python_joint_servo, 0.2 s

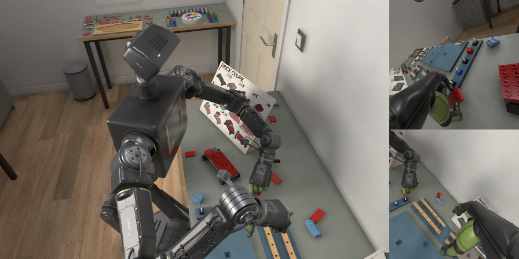R joints 55 60 -24 114 85 -90 2, 444 -268 325, 0 1 -100, 77 64 0, 84, tips 15 -3 124, 24 96 126, 6 97 126, -10 40 66, -22 39 59. L joints 44 34 -63 97 83 -67 -53, 396 50 41, -1 -3 -100, 17 98 -3, 15, tips 17 -25 107, 17 -67 108, 6 -44 64, -10 -41 57, -21 -41 52. Torso joints 464. Base. Camera 407 -703 1061, -24 70 -68, 96 27 -5
right.servo_j([0.963, 1.045, -0.427, 1.983, 1.487, -1.578, 0.044])
right.gripper.move(0.084)
right.move_thumb(0.015, -0.003, 0.124)
right.move_index(0.024, 0.096, 0.126)
right.move_middle(0.006, 0.097, 0.126)
right.move_ring(-0.010, 0.040, 0.066)
right.move_little(-0.022, 0.039, 0.059)
left.servo_j([0.776, 0.593, -1.092, 1.693, 1.457, -1.161, -0.917])
left.gripper.move(0.015)
left.move_thumb(0.017, -0.025, 0.107)
left.move_index(0.017, -0.067, 0.108)
left.move_middle(0.006, -0.044, 0.064)
left.move_ring(-0.010, -0.041, 0.057)
left.move_little(-0.021, -0.041, 0.052)
torso.move(0.464)
base.move(0.000, 0.000, 0.000)

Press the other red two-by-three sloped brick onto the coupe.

right.servo_j([0.961, 1.046, -0.427, 1.984, 1.486, -1.576, 0.043])
right.gripper.move(0.085)
right.move_index(0.024, 0.097, 0.126)
right.move_middle(0.006, 0.096, 0.126)
right.move_little(-0.021, 0.039, 0.059)
left.servo_j([0.800, 0.640, -1.065, 1.825, 1.386, -1.140, -0.660])
left.gripper.move(0.001)
left.move_thumb(0.018, -0.035, 0.103)
left.move_index(0.019, -0.057, 0.104)
left.move_middle(0.006, -0.045, 0.063)
left.move_ring(-0.011, -0.042, 0.056)
